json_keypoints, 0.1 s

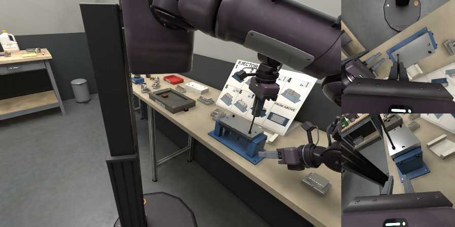R 407 -165 67, -40 72 -57, 92 28 -28, 26. L 390 -79 194, 0 0 -100, 15 99 0, 5. Base. Camera -7 -592 510, 13 86 -49, 99 -15 1
{"right": {"points": [454.6, -251.3, 135.3, 386.1, -171.2, 73.5, 427.9, -158.4, 60.7]}, "left": {"points": [390.4, -78.6, 313.7, 392.0, -66.6, 193.7, 388.4, -90.9, 193.8]}, "base": [0.0, 0.0, 0.000]}

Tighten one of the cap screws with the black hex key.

{"right": {"points": [454.6, -252.3, 136.0, 386.2, -172.2, 74.1, 428.0, -159.4, 61.3]}, "left": {"points": [389.9, -80.4, 314.6, 391.8, -68.3, 194.6, 388.2, -92.3, 194.6]}, "base": [-0.1, -0.2, 0.000]}
